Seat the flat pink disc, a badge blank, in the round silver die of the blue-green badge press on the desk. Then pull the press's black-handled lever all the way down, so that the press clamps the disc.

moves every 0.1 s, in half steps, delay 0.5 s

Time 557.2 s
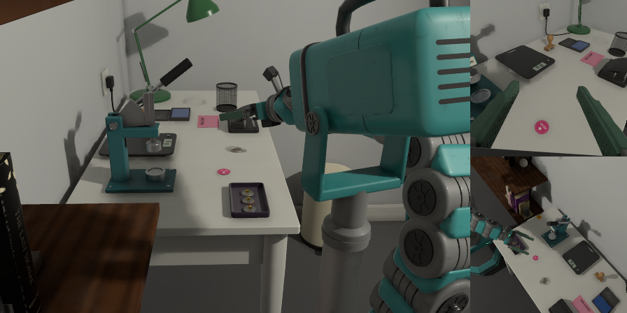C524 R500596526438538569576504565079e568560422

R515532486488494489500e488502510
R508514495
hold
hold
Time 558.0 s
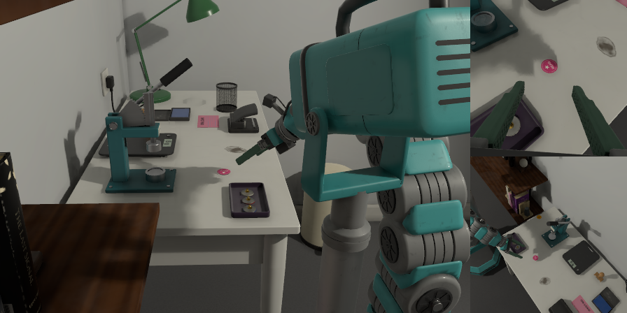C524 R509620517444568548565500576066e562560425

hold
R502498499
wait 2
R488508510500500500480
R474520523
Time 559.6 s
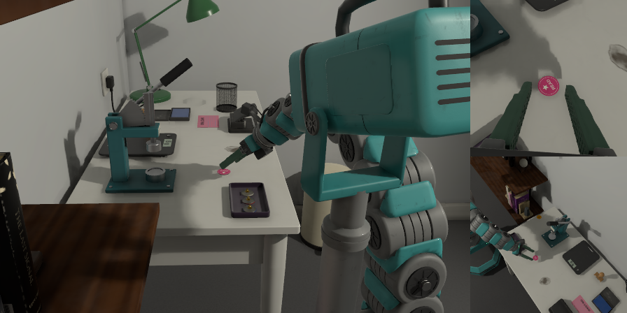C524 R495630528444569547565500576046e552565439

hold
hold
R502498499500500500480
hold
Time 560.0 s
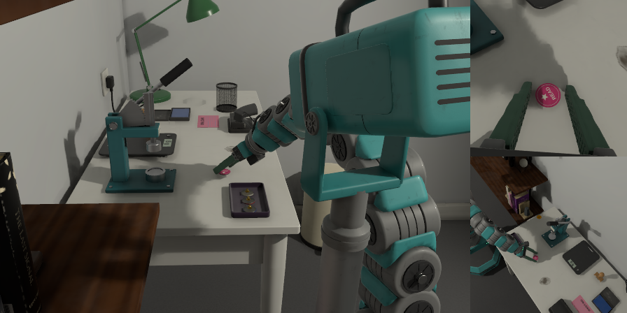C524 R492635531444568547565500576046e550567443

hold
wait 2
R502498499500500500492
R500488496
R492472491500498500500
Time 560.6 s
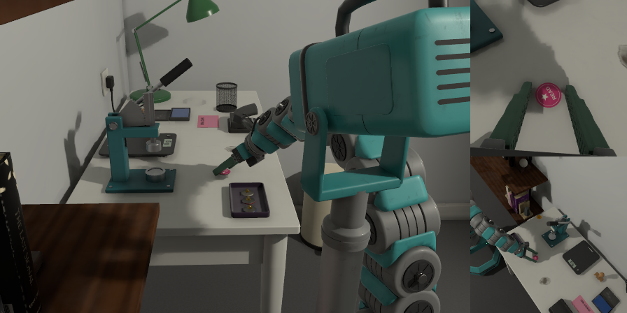C524 R492636531444568547565500576046e549568443

R480456484500494500504
R468448475500492500500e490484485
R455452467501488502500e489486483
R444466457501484502500e482492483
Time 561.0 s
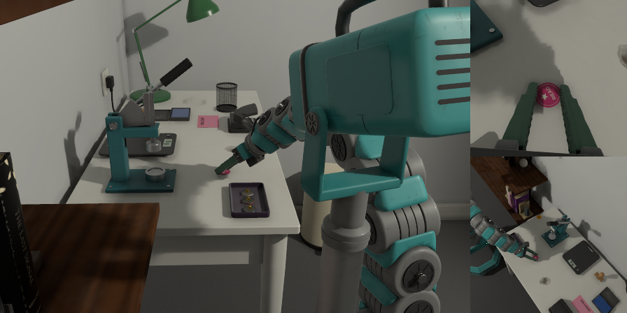C524 R492636531444568547565500576030e549568443

R438484454499484503500e477498486
R436496451498484501500e476500489
R436500451500484500500
R439500453500484500500
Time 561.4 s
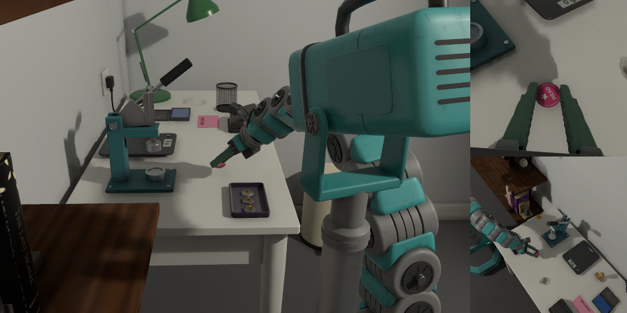C524 R487628528443569545562500578030e547565440

R448500459498486501500
R462498470499488503500
R478498481
hold
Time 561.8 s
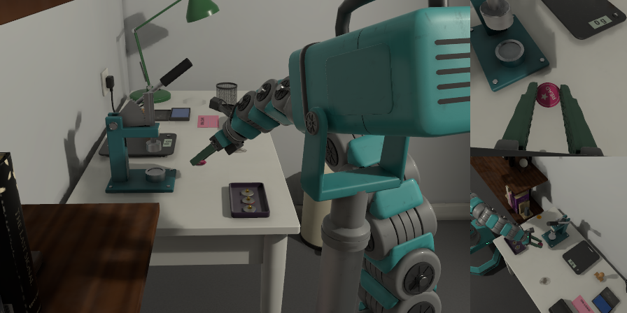C524 R474624518438569539553500585030e542564436

hold
hold
R484498508
R466500514500498500500
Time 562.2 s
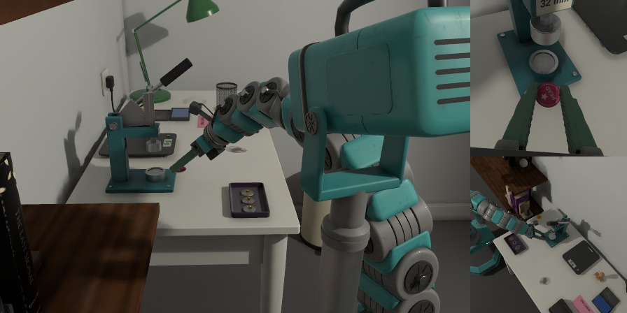C524 R462624510435569532544500590030e537565435

R455502522
R453498523
R460500518
R468504513
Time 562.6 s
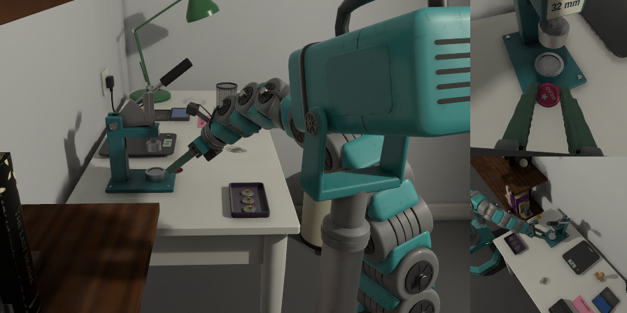C524 R461624509434568531543500590030e537565434

R481508507
R492510503503500501515
R499504498503500501510
R501500497500500500500
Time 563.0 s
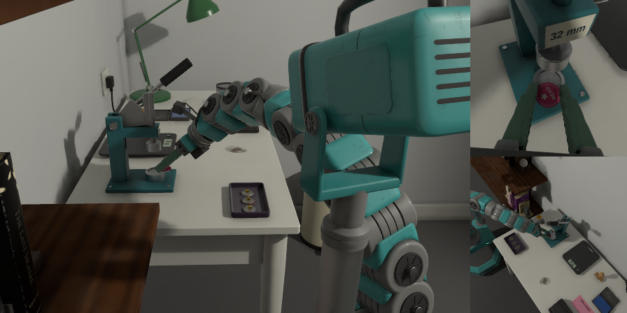C524 R452625513435569530542500591030e530568440

hold
hold
hold
hold
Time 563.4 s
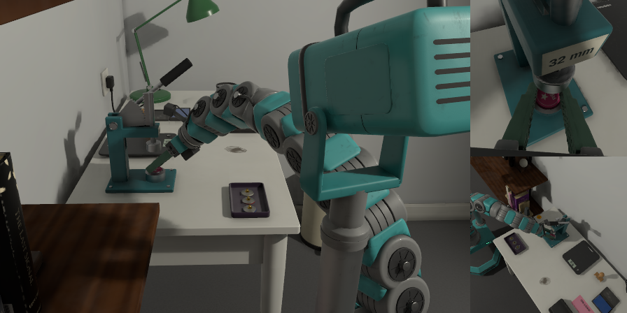C524 R447627515434568531542500591030e526570442

hold
R518486491500500500516
R539472483501500502500e533480481
R559456477500498504500e555472479
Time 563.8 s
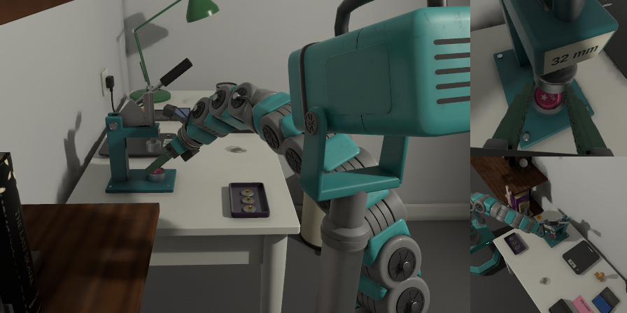C524 R447628515434569531542500591040e526570442

R570446479500494507500e569470485
R566430496499490513500e576474508
R555410512498486520500
R549404521498482523500
R546400523498482523500
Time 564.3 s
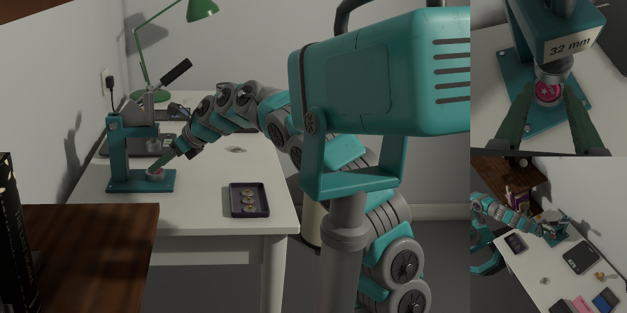C524 R451625513434568531542500591040e530568440

R544396522499482524500
R542396521501482523500
R536396522501482523500
R531392523499484524500
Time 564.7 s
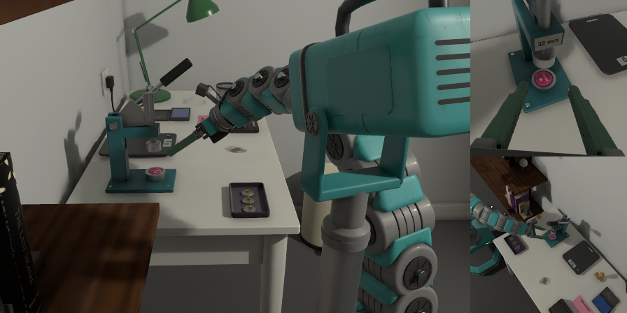C524 R464610512425561526536504593056e546562441

R518398522498484523500
R501410521500486519500
R472436515500490514500
R452458507
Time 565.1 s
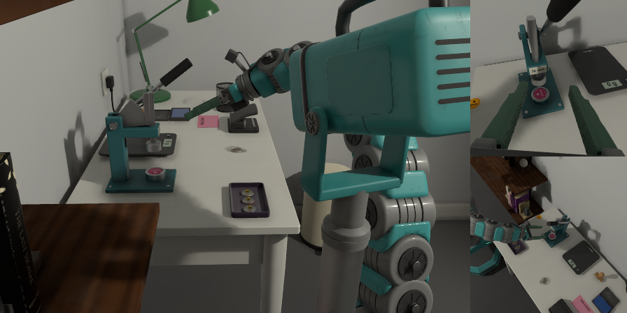C524 R473588517413548515522510597056e560561452

R446478501500498507500
R455488500
R474496500
hold
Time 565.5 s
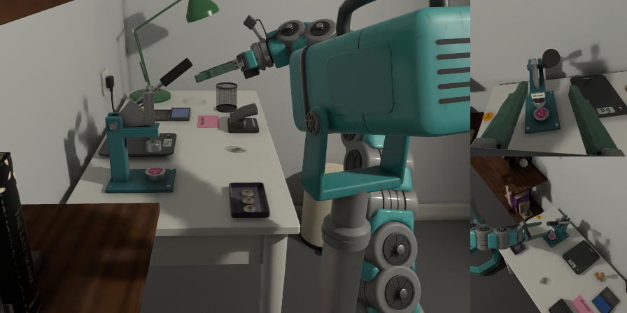C524 R477567522407535504510513599056e563565467

hold
hold
R502498499500500500462
hold
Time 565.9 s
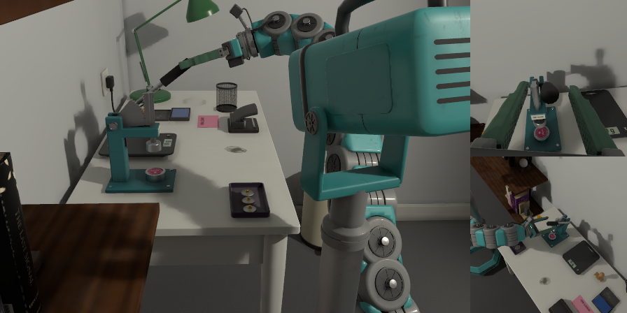C524 R466561523405532502507513599056e556569474

hold
hold
hold
hold
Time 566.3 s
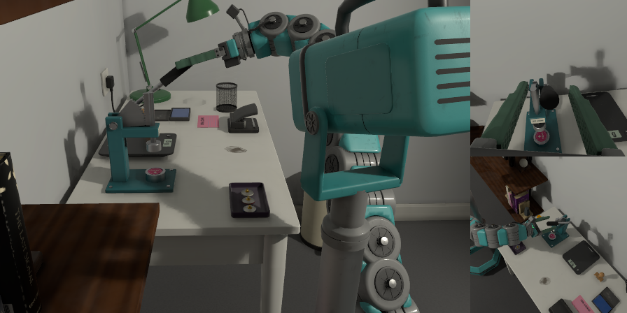C524 R465561523405531502507514599056e555569474

hold
hold
hold
hold
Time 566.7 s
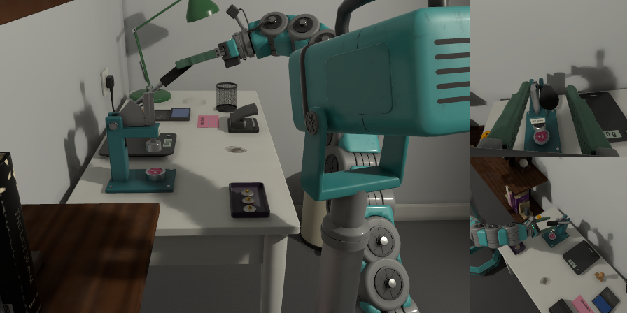C524 R465561523405531502507514599045e555569474

hold
R501496497500500500490
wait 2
R503500498
R513512499500498500500
R525532498
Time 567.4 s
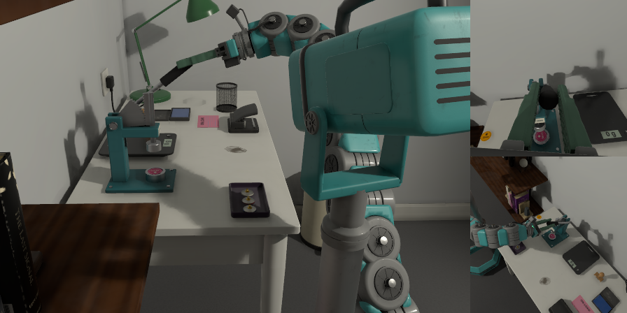C524 R465561523405531502507514599024e555569474

R537554498496496498500
R541572498497494495500
R538584497498492494504
R534592497498492494490
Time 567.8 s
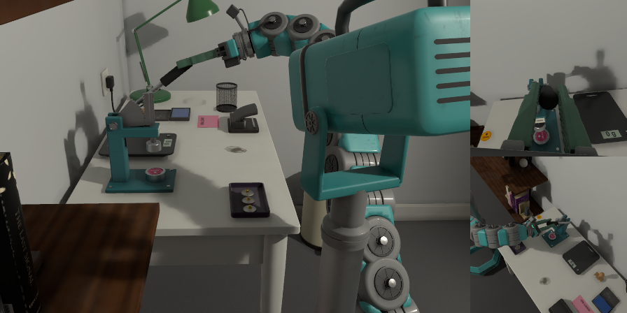C524 R466562523405531502506514599024e555569474

R524596497497490495490
R517596497498492494500
R510588496499492491500
R502578496500492493500
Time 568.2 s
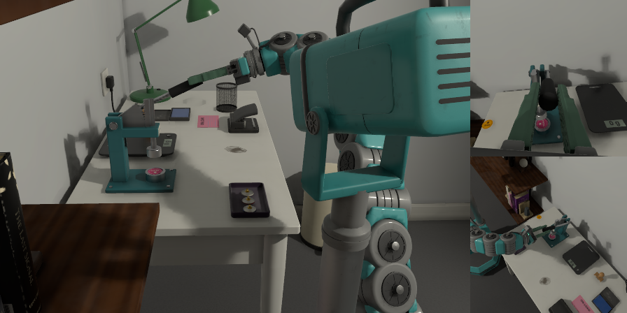C524 R473574523404529498502516599024e562569471

R498566497501494494500
R495558496501494494504e497522518
R495542496502496499490
R495530496500498504490
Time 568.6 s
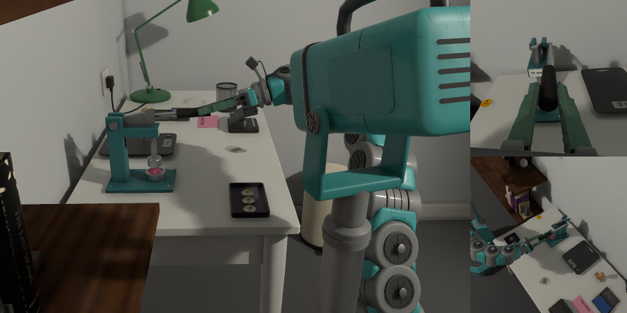C524 R477594523404528492496517598024e567574472

R498524497
hold
hold
hold
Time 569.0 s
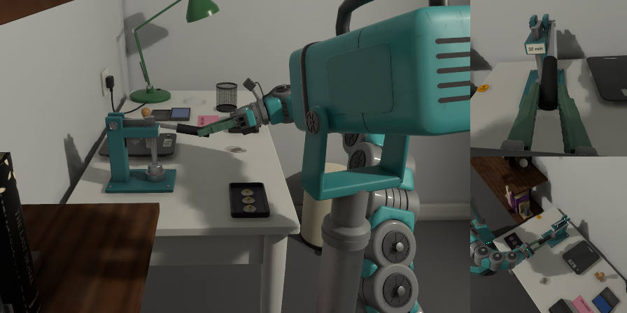C524 R476606523405529488493517598024e567579476

hold
R502498499499498491500
R506474498499500487500
R508442497500504488500
R506418498501508497500
R497408499500508504500
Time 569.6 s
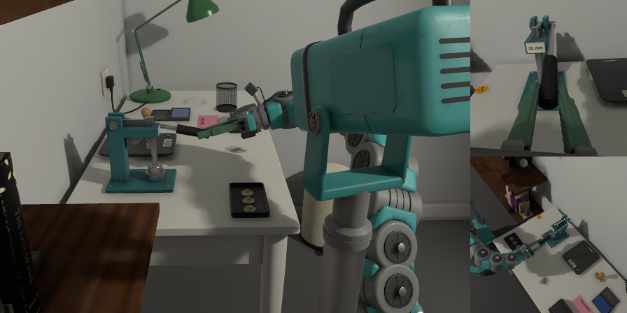C524 R476607523404525489493516598024e569581477

R492406498502510506500
R483410499502510506500
R475410497502510506500
R472420497502508506500
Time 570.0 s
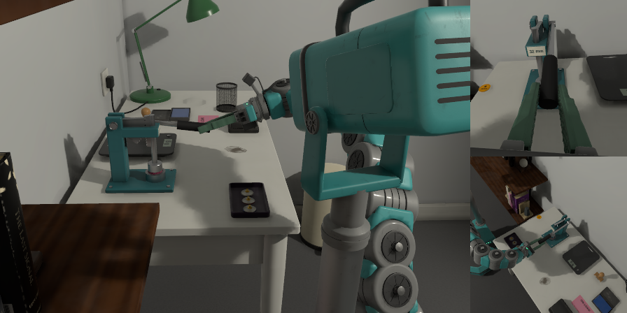C524 R477601523406533489495517598024e567576474

R470430498504508507500
R472444497503504508504
R476456496502504506515
R486472497502504506508
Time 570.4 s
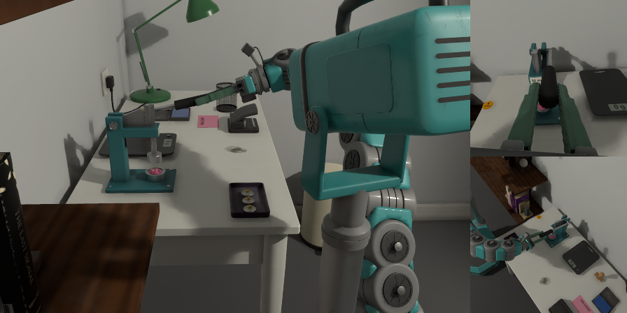C524 R475582523406534495500516599024e564570471

hold
hold
R505494497501500502540
R524496497501500502540
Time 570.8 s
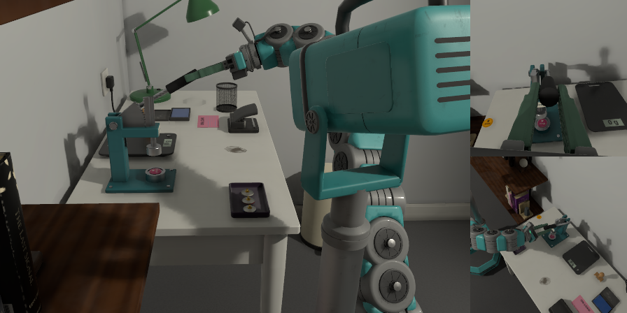C524 R469569523406533499505515599024e559568472

R546496497501500502540
R569496497500500500540
R579498497500500500540
R570500498500500500539
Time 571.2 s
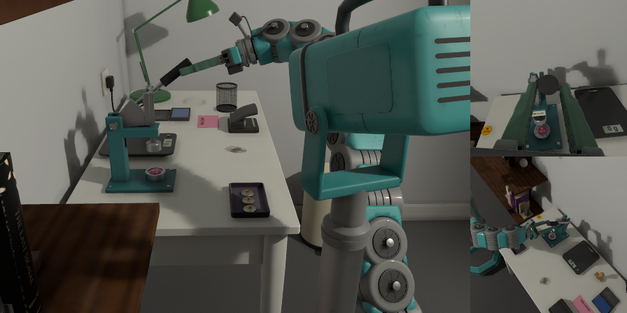C524 R467566523405532501506514599032e557568472

R550500497
R528498499
R511496498
R503498498
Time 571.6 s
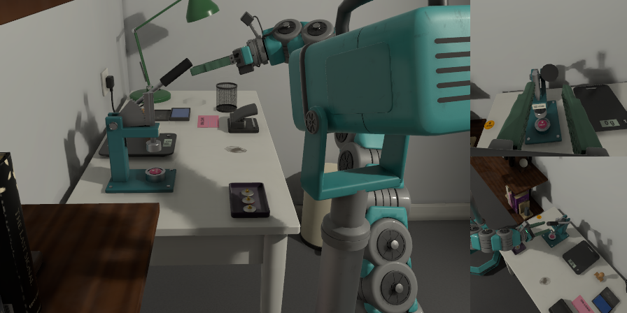C524 R476565522405531501506514599041e564566469

hold
hold
hold
hold
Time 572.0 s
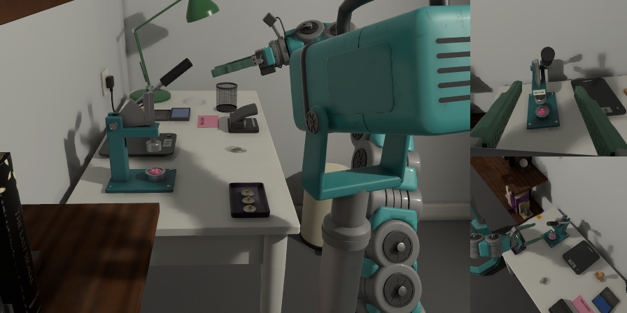C524 R487565523405531501506514599077e571566468

hold
hold
hold
hold
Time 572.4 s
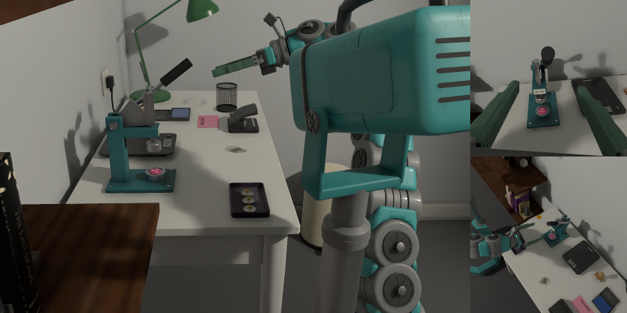C524 R487565523405531501506514599080e571566468

hold
hold
hold
hold
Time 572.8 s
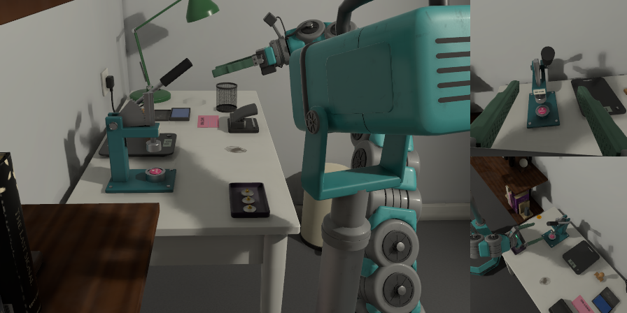C524 R487565523405531501506514599080e571566468

done
